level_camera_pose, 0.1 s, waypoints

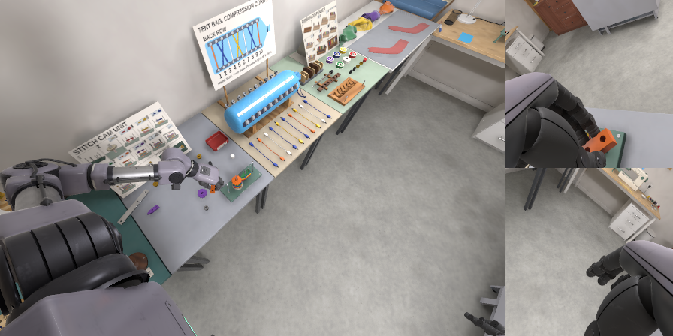R 509 587 -156, 0 100 0, 71 0 71, 96, tips 15 -12 123, 26 105 124, 5 106 125, -16 106 122, -40 102 103. L -170 759 307, 0 100 -1, -100 0 4, 13, tips 15 -31 124, 22 -60 125, 5 -60 125, -12 -43 55, -28 -40 51. Base. Head 45 62. Camera 916, 0 88 47, 100 0 0
R627647211500600500571500571096t500500500i500500500m500500500r500500500l500500500 L457690327500600499400500504013t500500500i500500500m500500500r500500500l500500500 B500500500 E500500

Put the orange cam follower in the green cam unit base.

L462689328499600499401499484000t501489497i500504499m500505498 E501499
